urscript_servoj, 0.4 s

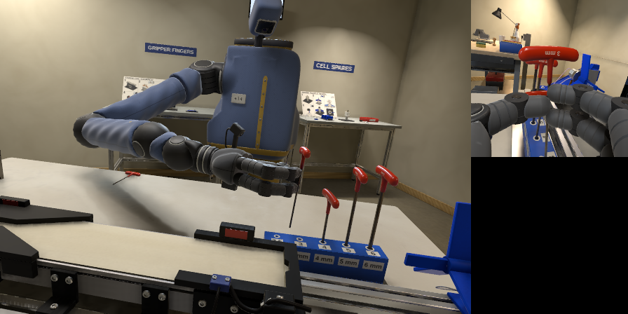R joints 64 29 -69 95 -17 14 151, 869 211 921, 19 98 -3, 98 -19 10, 0, tips 0 -10 158, 15 7 160, -15 7 160. Torso joints 500. Base. Camera 1396 182 1087, -95 -17 -25, -20 98 8
servoj([1.1189, 0.5080, -1.2073, 1.6507, -0.2974, 0.2424, 2.6342])
rq_move(255)
set_thumb([0.000, -0.010, 0.158])
set_index([0.015, 0.007, 0.160])
set_middle([-0.015, 0.007, 0.160])
set_torso([0.500])
set_base([0.000, 0.000, 0.0000])

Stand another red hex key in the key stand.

servoj([1.0829, 0.4708, -1.1778, 1.6243, -0.2839, 0.2266, 2.7193])
set_thumb([0.000, -0.007, 0.157])
set_index([0.015, 0.003, 0.158])
set_middle([-0.015, 0.004, 0.158])
set_base([0.000, 0.000, 0.0001])
